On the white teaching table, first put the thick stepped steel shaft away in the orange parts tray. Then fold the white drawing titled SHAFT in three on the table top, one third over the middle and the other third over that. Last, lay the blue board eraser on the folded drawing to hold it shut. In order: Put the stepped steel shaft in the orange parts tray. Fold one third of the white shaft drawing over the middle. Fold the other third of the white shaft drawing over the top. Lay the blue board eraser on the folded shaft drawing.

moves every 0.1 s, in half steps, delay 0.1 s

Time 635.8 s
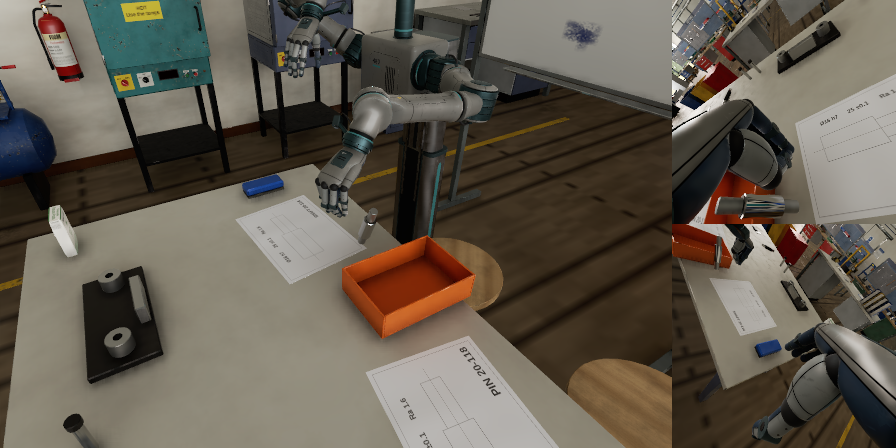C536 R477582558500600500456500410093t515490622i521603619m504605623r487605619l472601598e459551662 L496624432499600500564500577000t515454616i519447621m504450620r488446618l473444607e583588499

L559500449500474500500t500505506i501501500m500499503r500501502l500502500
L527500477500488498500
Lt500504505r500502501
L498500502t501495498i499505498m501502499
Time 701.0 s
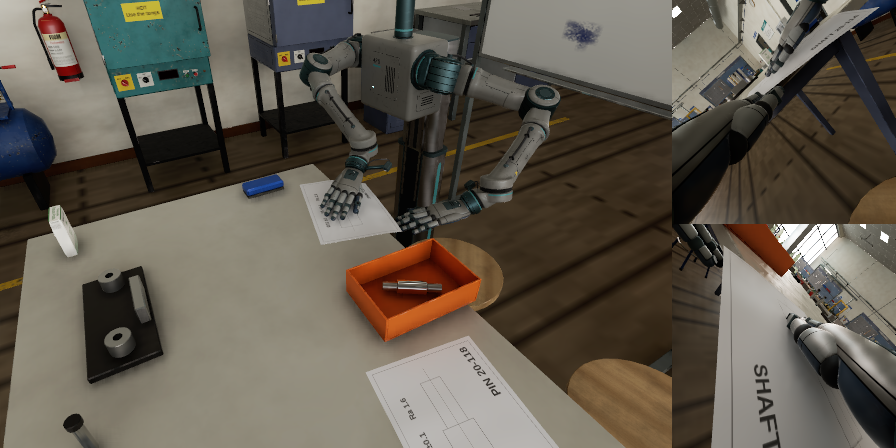C536 R504665487482595474470469410027t550605575i527642590m505651595r483642593l460620581e480594593 L557673470466594495593534514025t556396574i527360592m505351597r482358592l461380581e643605537

R490512497506486498500t500499502m500498503
R486512495506478500500t503498502i500497503m500497504 L500506498
R486512495506476500500i501496504
R488512493504476498500t501499502i501496505m500496504
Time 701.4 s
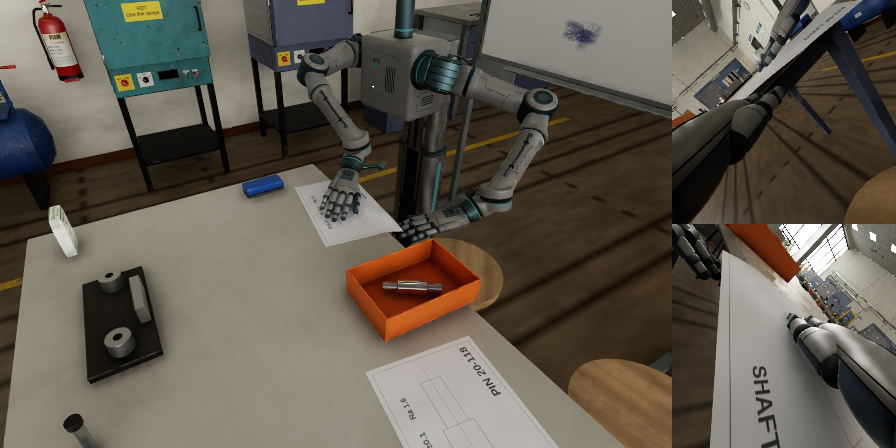C536 R502665486485595472481469407027t550605575i526642590m504652595r483642593l460620581e477594595 L557677469466594496593534512025t556396574i527360592m505351597r482358592l461380581e641607535

R488514493504476498500t502498501i501496505
R488512493506476500500t500499501i501496505m500496504
R490514494508474500500t500499501i501495506m501496505
R492514494506480500500m501496505
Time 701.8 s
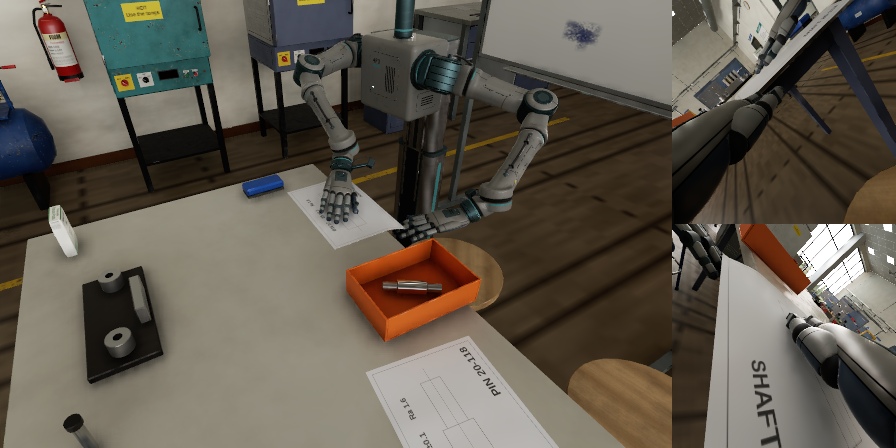C536 R500665484490595469498469405027t550604575i526641590m503651595r483642593l460620581e474595597 L557677469467594496593534512025t556396574i527360592m505351597r482358592l461380581e641607535

hold
Ri502495507m502495506
hold
Ri502494507
